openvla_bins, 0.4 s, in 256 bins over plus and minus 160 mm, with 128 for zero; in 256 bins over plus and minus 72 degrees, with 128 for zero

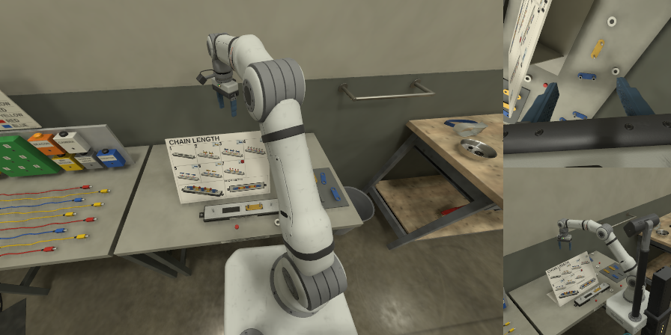R -101 -247 728, 1 65 76, -67 -56 49, 76. Base. Camera 1580, 0 -64 -77

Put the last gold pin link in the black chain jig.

121 160 199 128 96 90 176 128 128 128
